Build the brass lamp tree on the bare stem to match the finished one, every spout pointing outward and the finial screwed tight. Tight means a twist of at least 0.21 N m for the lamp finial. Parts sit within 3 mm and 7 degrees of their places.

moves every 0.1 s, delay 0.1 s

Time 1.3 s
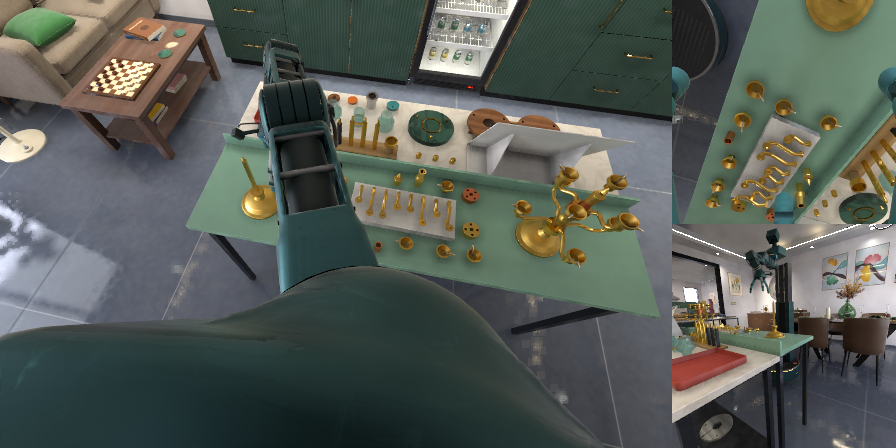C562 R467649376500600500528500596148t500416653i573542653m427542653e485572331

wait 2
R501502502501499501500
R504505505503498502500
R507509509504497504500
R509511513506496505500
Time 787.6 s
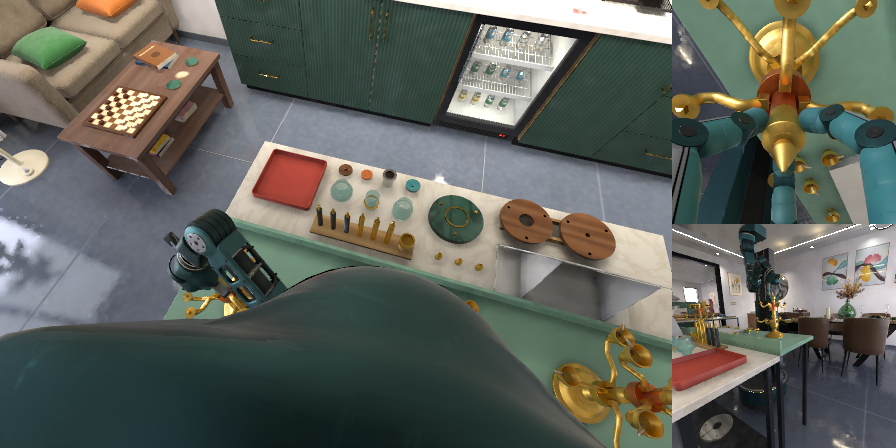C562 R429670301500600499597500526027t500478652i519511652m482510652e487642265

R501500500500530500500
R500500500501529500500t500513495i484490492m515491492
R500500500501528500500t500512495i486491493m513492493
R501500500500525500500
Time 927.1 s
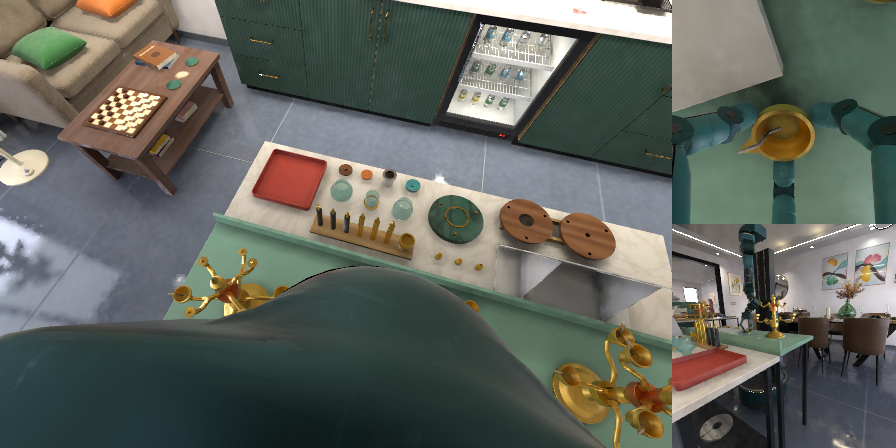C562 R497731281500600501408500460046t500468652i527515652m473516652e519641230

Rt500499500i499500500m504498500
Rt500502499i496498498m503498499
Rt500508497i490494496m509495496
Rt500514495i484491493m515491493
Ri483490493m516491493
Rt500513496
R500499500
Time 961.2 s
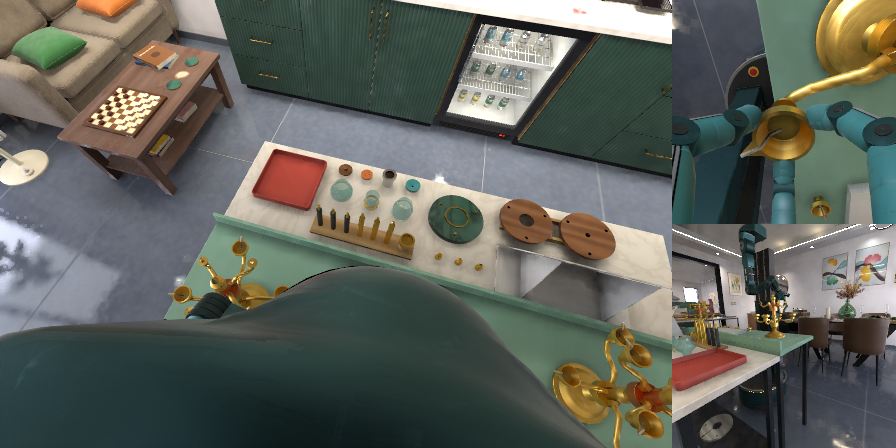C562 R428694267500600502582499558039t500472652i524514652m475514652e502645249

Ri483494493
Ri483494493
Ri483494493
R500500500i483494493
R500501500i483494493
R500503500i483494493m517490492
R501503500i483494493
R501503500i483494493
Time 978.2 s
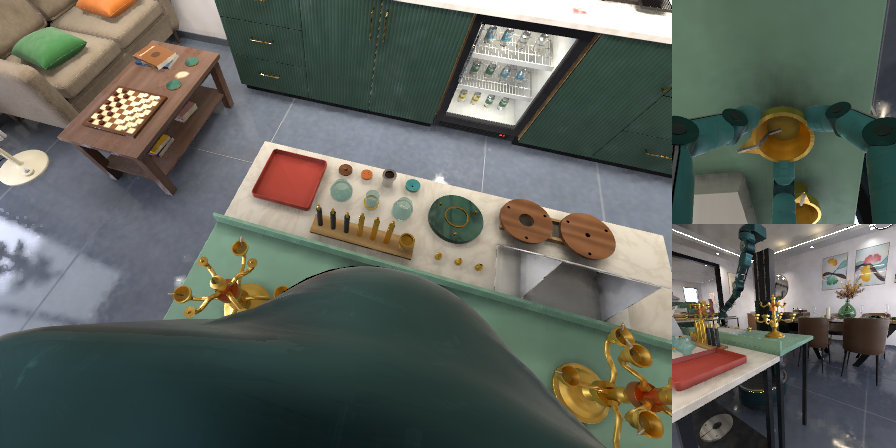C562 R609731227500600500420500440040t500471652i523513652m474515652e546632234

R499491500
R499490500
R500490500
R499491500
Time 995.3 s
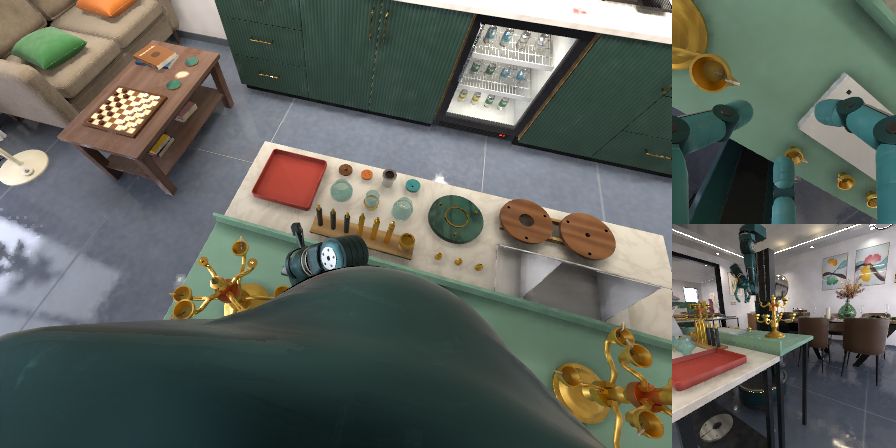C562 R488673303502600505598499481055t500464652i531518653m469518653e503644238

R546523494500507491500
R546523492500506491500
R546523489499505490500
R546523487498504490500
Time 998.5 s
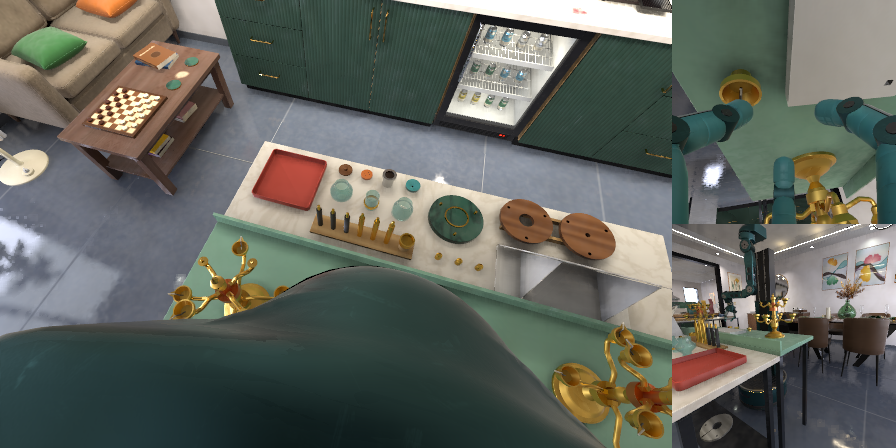C562 R579711245542591502565468569055t500464652i531518653m469518653e501645248

R507505489494484506500
R506505490494484506500
R506504491495484506500
R505504491495484507500
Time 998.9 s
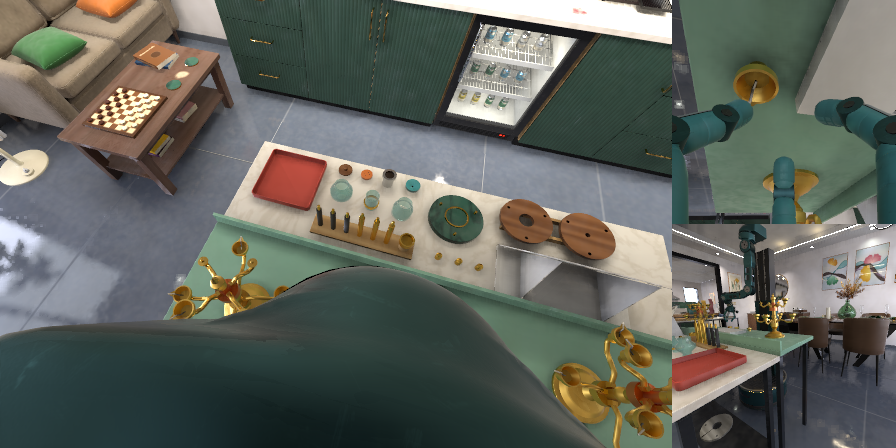C562 R582714240533594503550480584055t500464652i531518653m469518653e506645249

R504504492495484507500
R503505493495484508500
R503505494496484508500
R503504495496484508500
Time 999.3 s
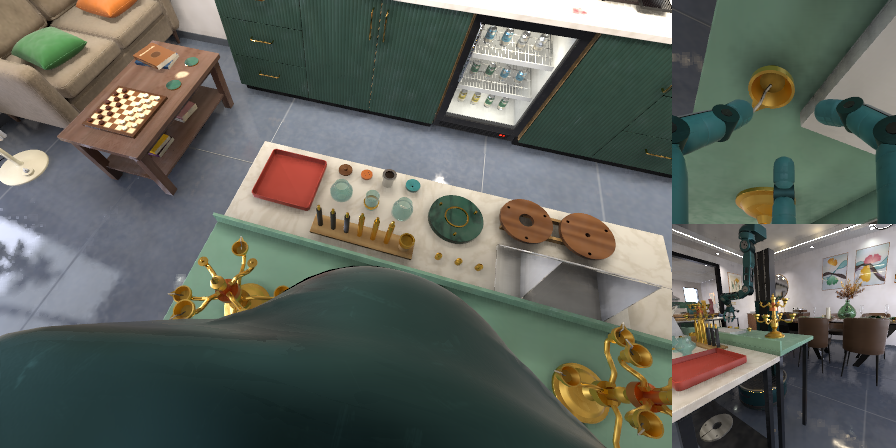C562 R583716237521598504530490595055t500464652i531518653m469518653e511645249

R502504495496485507500
R502504496497485507500
R501505497497485507500
R501504498497487507500
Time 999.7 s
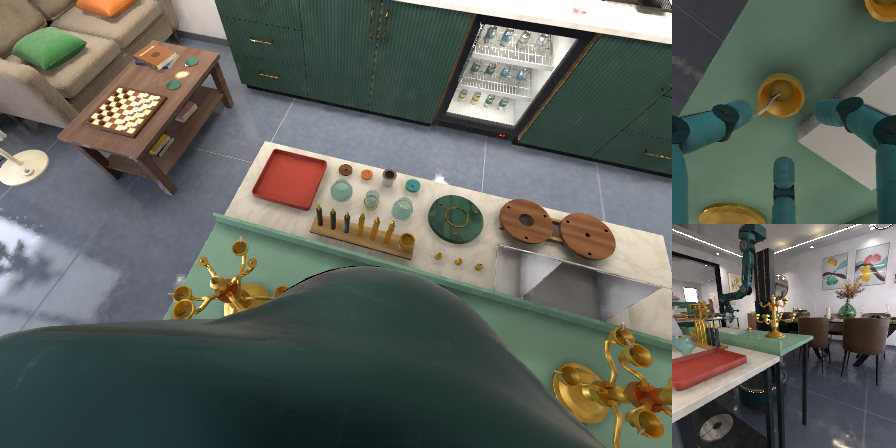C562 R584718235510599503509496600055t500464652i531518653m469518653e515644249

R501503499498489506500
R500503499499490505500
R500505499499492504500
R500508499
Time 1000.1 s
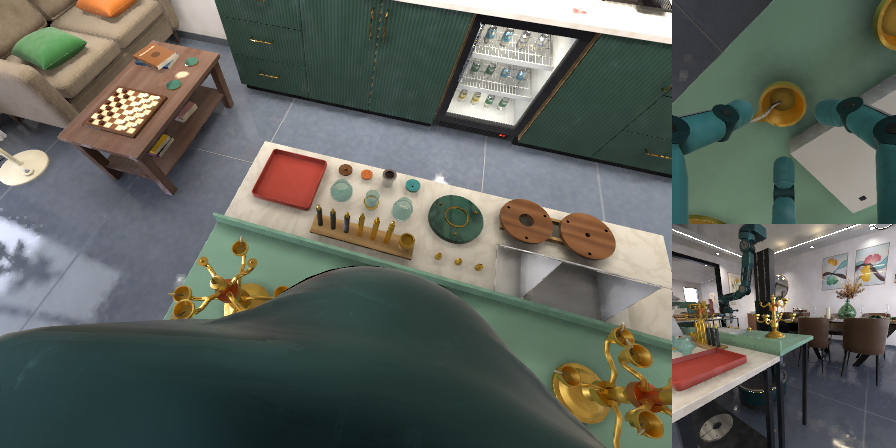C562 R584719234501600501493499600055t500464652i531518653m469518653e518644249

R500510500
R500507500
hold
hold
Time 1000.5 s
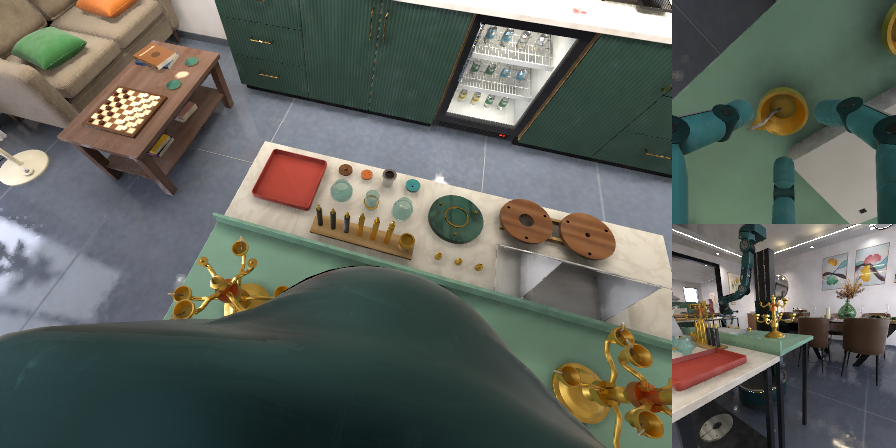C562 R584722234500600500491500600055t500464652i531518653m469518653e520643249

R500500500500499500500
hold
hold
R499502500
R500505500
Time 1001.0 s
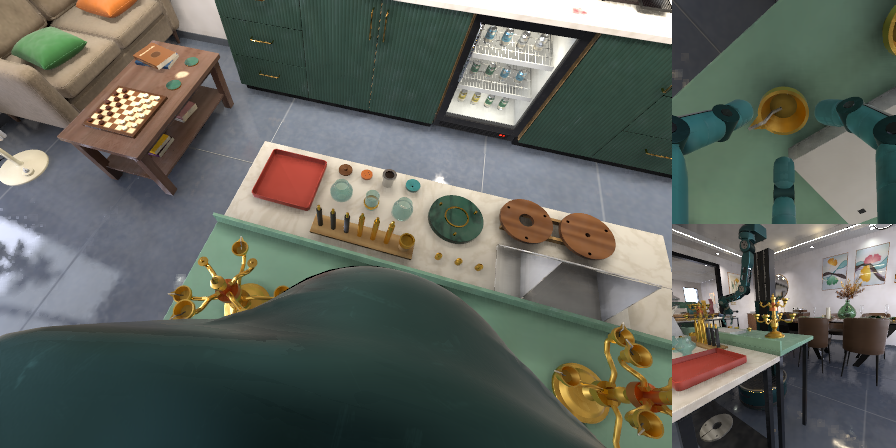C562 R584722234500600500490500600055t500464652i531518653m469518653e520643249

R499508500
R499509500
R499510500
R500511500
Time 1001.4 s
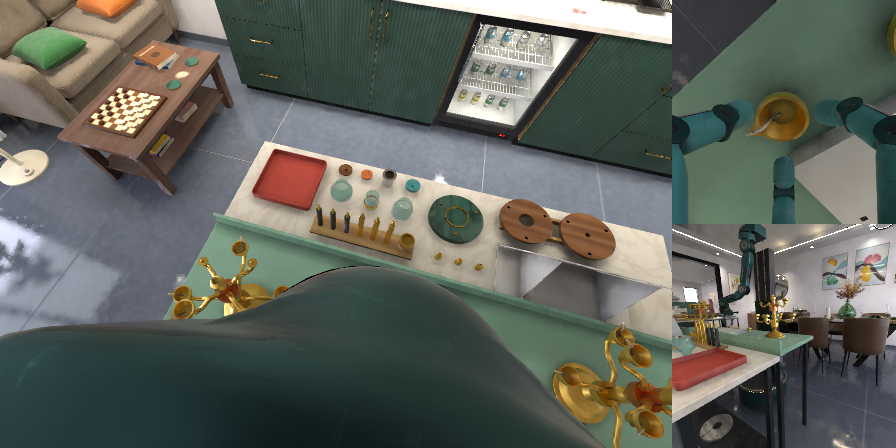C562 R583725234500600500490500600055t500464652i531518653m469518653e520643249

R500511500
R500510500
R500508500
R500506500
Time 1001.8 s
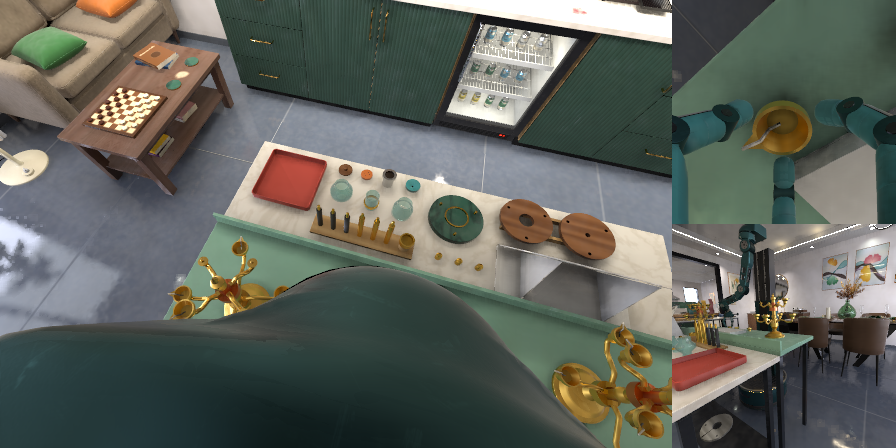C562 R583730234500600500490500600055t500464652i531518653m469518653e523643249

hold
hold
hold
Rt500505500i495497500m505497500
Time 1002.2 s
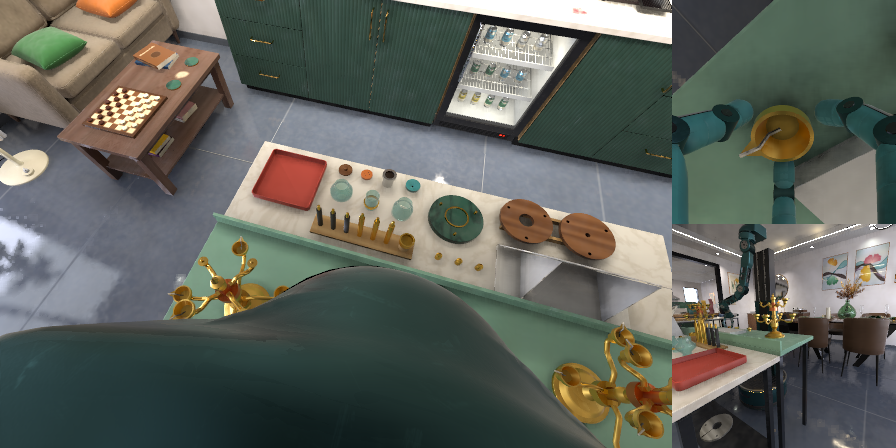C562 R583731234500600500490500600055t500464652i531518653m469518653e523642249

hold
Rt500505500i495497500m505497500
Rt500505500i495497500m505497500
Rt500505500i495497500m503498500
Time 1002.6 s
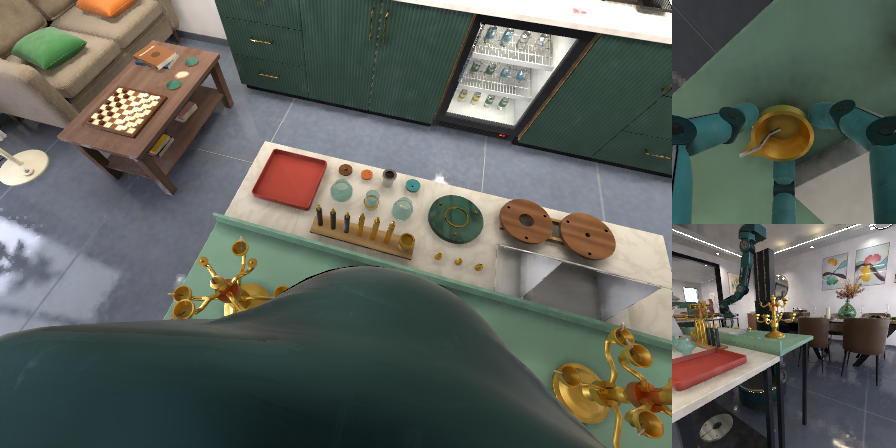C562 R583731234500600500490500600044t500469653i526515653m473515653e523642249

Rt500501499i498499499m503498498
Rt500506498i492496497m509495496
Rt500511495i486492493m515491493
Rt500514495i483490492m518489492
hold
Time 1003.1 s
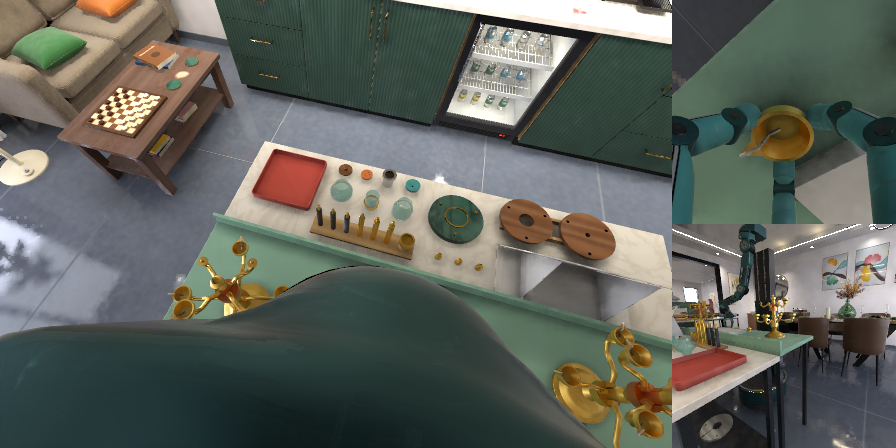C562 R583731234500600500490500600041t500471652i524514652m475515652e523642249

hold
hold
R500498500
R501495500
R500493500
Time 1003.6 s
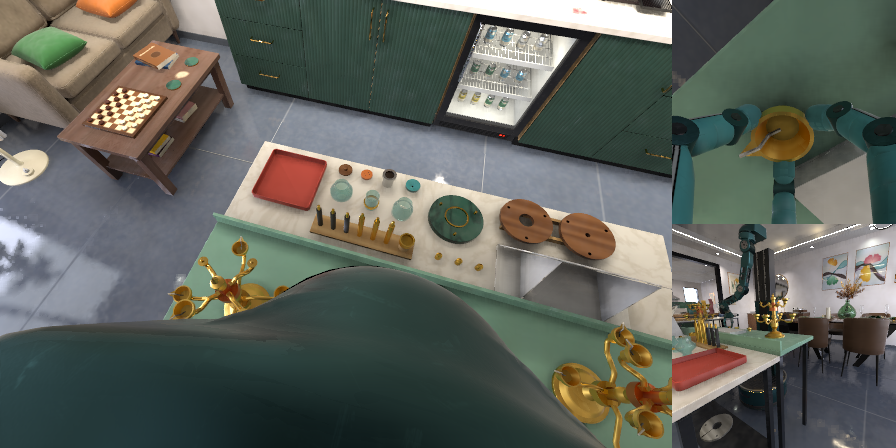C562 R583731234500600500490500600040t500472652i524514652m475515652e523642249

R500492500
R500490500
R500489500
R499491500
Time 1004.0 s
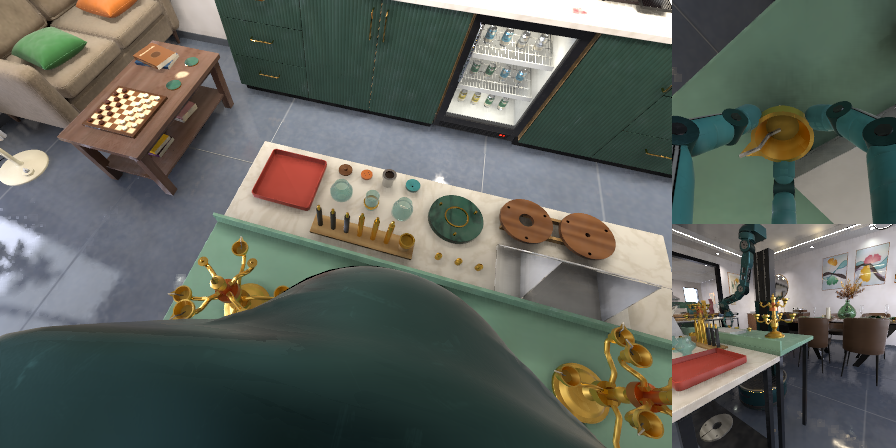C562 R584728234500600500490500600040t500472652i524514652m475515652e522643249

R499493501
hold
R500498500
hold
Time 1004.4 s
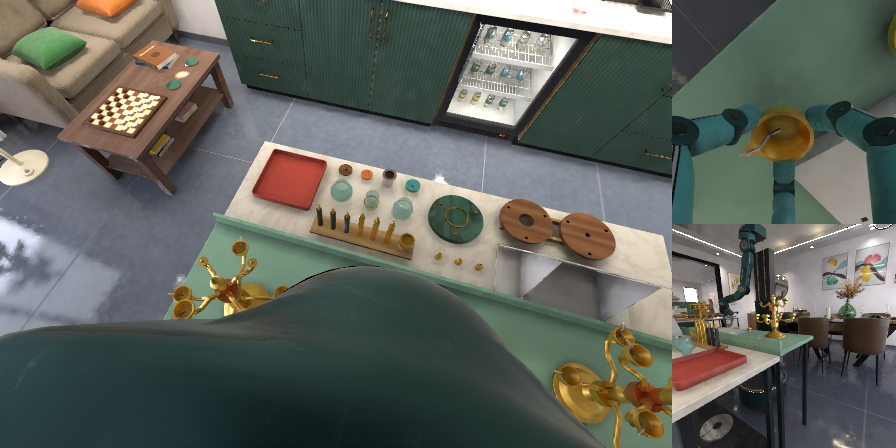C562 R583725234500600500490500600040t500472652i524514652m475515652e520643249

hold
R500494500
R500487501499499500500
R498482504498496499500
R496480507496494499500
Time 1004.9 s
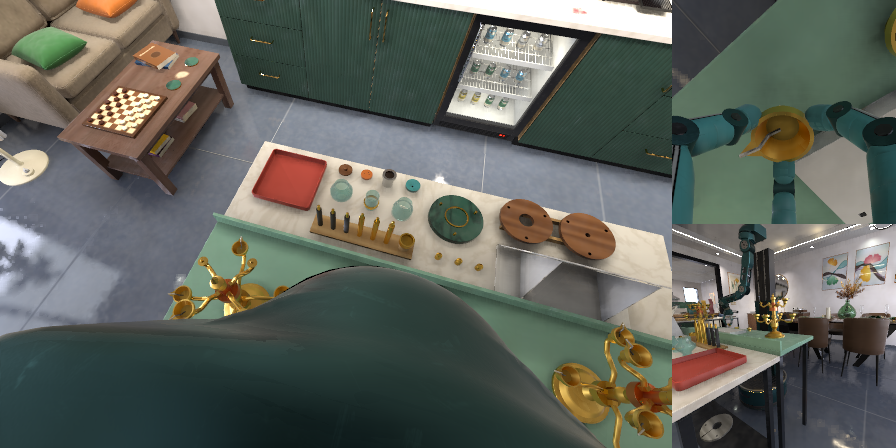C562 R584722234500600500490500599040t500472652i524514652m475515652e519643249

R492477513496491499500
R488474519496488499500
R484473527497486499500
R481475532497484500500
